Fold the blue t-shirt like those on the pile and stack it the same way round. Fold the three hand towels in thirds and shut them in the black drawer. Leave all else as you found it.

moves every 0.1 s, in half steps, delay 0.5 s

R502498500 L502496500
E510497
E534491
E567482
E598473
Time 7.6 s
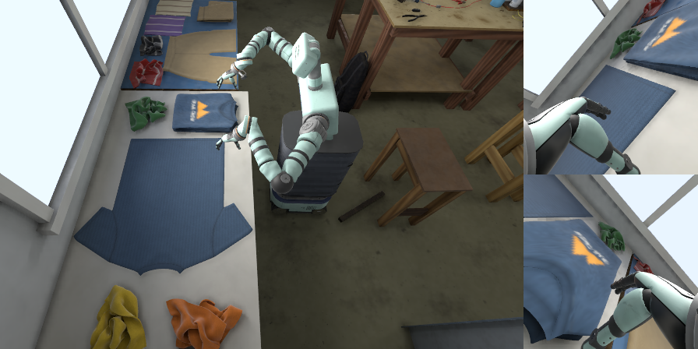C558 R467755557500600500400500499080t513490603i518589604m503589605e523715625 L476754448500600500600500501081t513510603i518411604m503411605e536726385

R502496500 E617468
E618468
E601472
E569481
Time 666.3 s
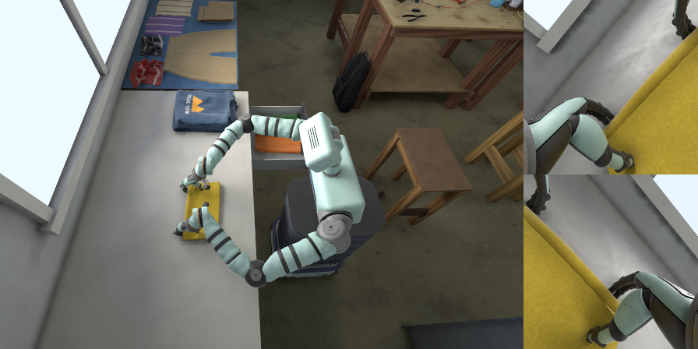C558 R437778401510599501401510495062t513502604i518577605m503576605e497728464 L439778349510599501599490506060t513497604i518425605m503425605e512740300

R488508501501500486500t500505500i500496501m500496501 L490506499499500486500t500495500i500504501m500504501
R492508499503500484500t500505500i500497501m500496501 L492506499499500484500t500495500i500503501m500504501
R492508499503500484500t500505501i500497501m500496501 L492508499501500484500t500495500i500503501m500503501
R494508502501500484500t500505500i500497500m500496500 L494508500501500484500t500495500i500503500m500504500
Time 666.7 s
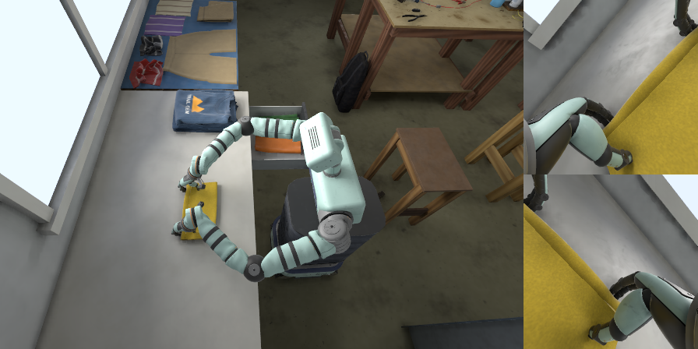C558 R434778401518598501402518495048t513506604i518566605m504568604e496728460 L436778349518598501598482505047t513493604i518434605m503432604e510739304

R496508502501500486500t500505500i500497501m500496501 L496508500499500484500t500495500i500503501m500504501
R496506502501500486500t500506500i500497501m500497501 L496506500499500486500t500495500i500502501m500503501
R498506500501500486500t500506500i500498501m500497501 L498506500499500486500t500495500i500502501m500503501
R500504500503500490500t500506500i500497501m500497501 L500504500t500495500i500503501m500503501
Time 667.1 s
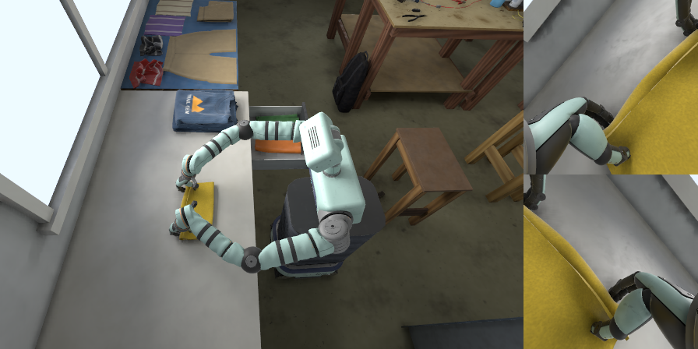C558 R431778401528596502404528495035t513511604i518558605m504560605e495727454 L433777349528596502596472505035t513488604i518442605m503439605e508736310

Rt500507500i500497501m500497501 L504502498500500496500t500494500i500502501m500503501
Rt500507500i500496501m500497501 L506502498t500494500i500503501m500503501
R506502502500500500500t500509499i500495500m500496500 Lt500493500i500504501m500503501
Rt500504499i500494499m500496500 Lt500492499i500505500m500504500
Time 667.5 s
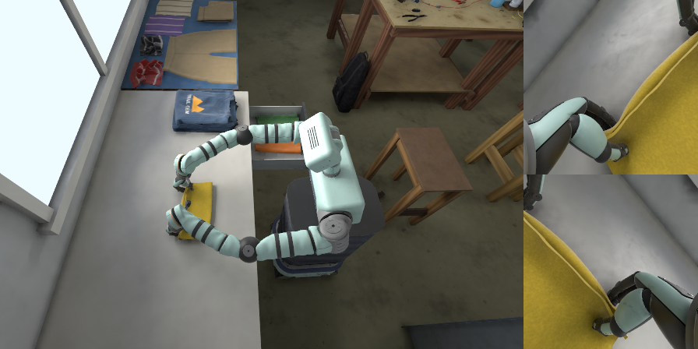C558 R429778401538592502408538495023t513516605i518551605m504554604e495727446 L431778349538592502592462505023t513483604i517449605m504446604e505733318

Ri500498499m500495500 Lt500496499i500506499m500505500
Rm500495500 Li500502499m500505500
Rm500495500 Lm500505500
Rm500494500 Lm500506500
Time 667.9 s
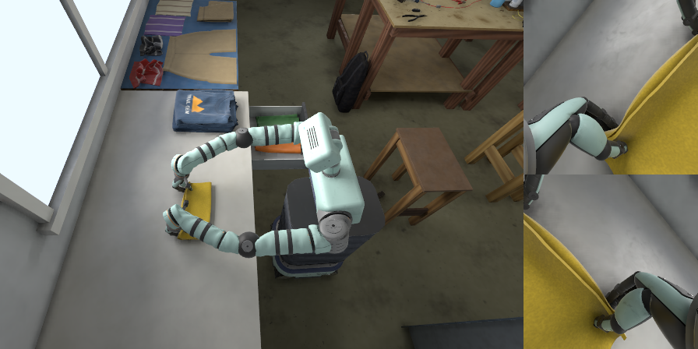C558 R429778401540591502409541495015t513520606i518546606m504549605e495727442 L431778349541591503591459505016t513481605i517454606m504451605e505731322

Rm500494499 Lm500506499
Rt501514498i500495499m500497498 Lt500487498i500505498m500503498
Rt502528492i499487494m500493495 Lt502473492i499514494m501507495
R506502502t504539484i498479489m501489493 Lt504462484i498521489m501510493
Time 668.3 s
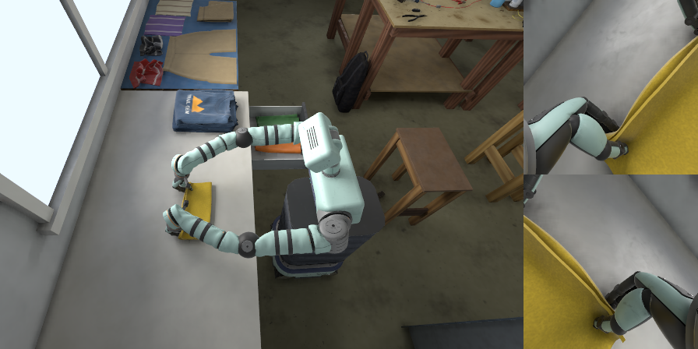C558 R429779401541591502409541495014t513518605i518544605m504544606e495727442 L431778349541591503591459505014t513483605i517456605m504456606e505731322

Rt505541481i497479488m501488493 L506502498t504460482i498521488m501511493
R504504502
Rm501489494 Li498521488m501511494
R504506502t505540481i498480489m501488494 Lt505461481
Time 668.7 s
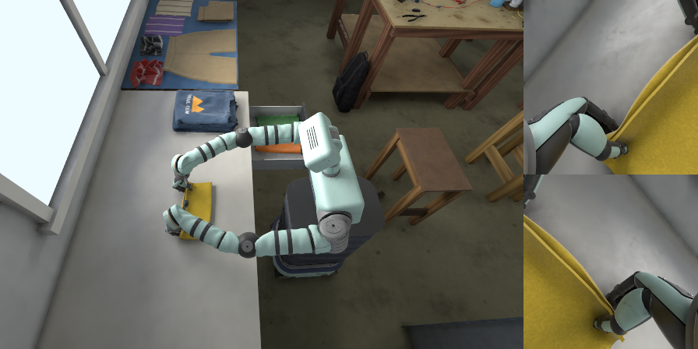C558 R429779401541591502409541495011t513519605i518543605m503542605e495727442 L431778349541591502591459505011t513481605i518457605m503458605e505731322

Lt505460481i497522488m502512494
Rt505541480i497479488m501488493 Li497522487
Rt506542480m502488493 Li497522487m501512493
Ri497479487 Lt505458480m502512493
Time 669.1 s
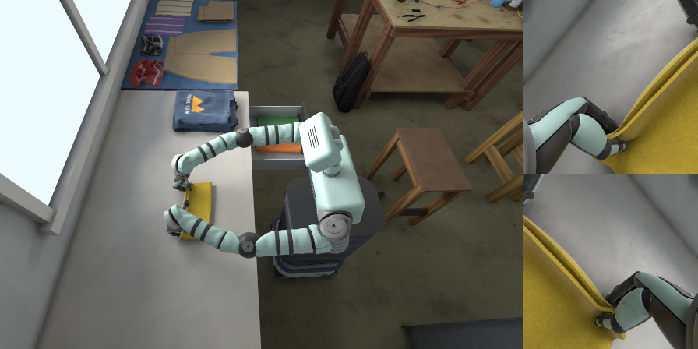C558 R429778401541591502409541495005t512522605i517539604m504540604e495727442 L431778349541591503591459505006t513479605i518460604m503460604e505731322

Rt506543479m502488493
R504502502t506544479 L504500500500500502500i497522486m502512493
R506492502500500502500 L506490500
R508482503500500504500 L510480499500500504500
R510472503500500506500 L512472501500500506500
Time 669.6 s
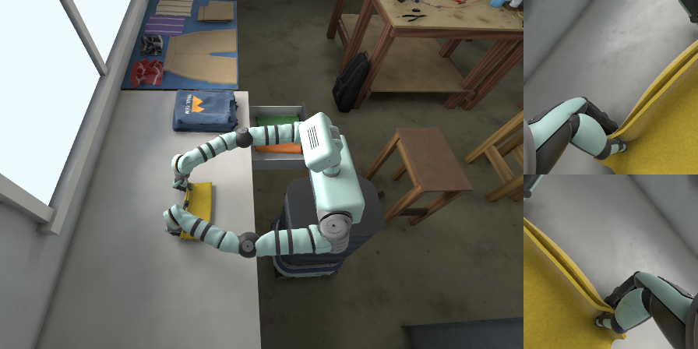C558 R429778401541591502409541495005t512521605i518538604m503538605e495727442 L431778349541591503591459505005t513479605i518461604m503462605e505731322

R512466503500500506500 L512466499500500506500
R512468503500500504500 L512466501500500504500t505458480
R510470503500500504500i496478486 L512470501500500504500
R506472502500500504500 L510474499500500504500
R506480500 L508480499i496523486
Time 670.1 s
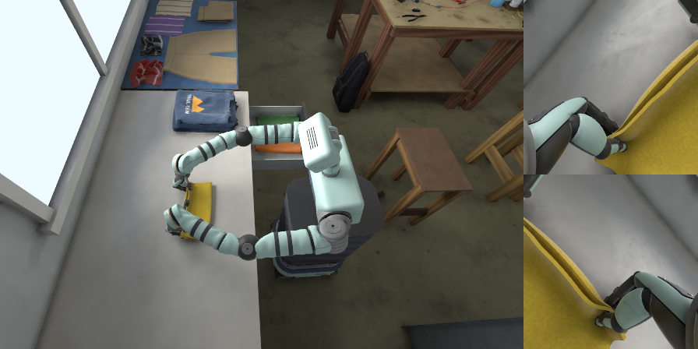C558 R429777401540592502408540495004t512521605i518538604m503538605e495726444 L432776349539592502592461505005t513479605i518461604m503462605e505732319

R506488500
R504494502500500500500
Lt505457479
hold
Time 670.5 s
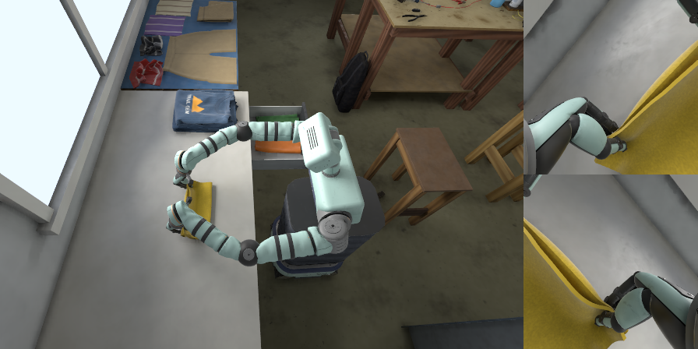C558 R431771401535593502407536495004t512521605i518538604m503539605e495723449 L433770349535594502593465505005t513479605i518461605m503462605e506730314

R504498500
hold
hold
R514476503500500502500 L514476501500500502500
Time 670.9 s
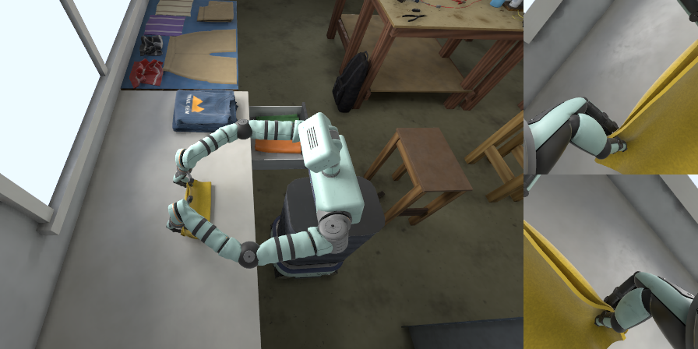C558 R431768401535594502406535495004t512522605i518538604m503539605e495722450 L434768349534594502594466505005t513479605i518461605m503462605e506730313

R524456504500502506500 L524456504500502506500
R532446504499502508500 L532448506502502506500
R538446505500502506500 L536448505502502506500
R542448507500502506500m502487492 L540448505500504506500
R544448507499504508500 L542448507500504506500m502513492
R551450510499506508500 L543448509501506508500
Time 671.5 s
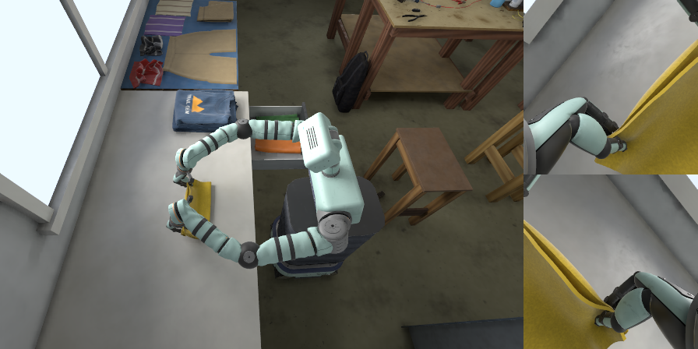C558 R432765401533594502406533495004t512522605i518538604m503539605e495720454 L435765349533594502594467505005t513479605i518461605m503462605e506729310

R561452513499508510500 L545448512501508510500
R565454513501508510500 L547454514501508512500
R567460515501508510500 L549460516501510512500
R567470515501510508500 L549470516501512508500
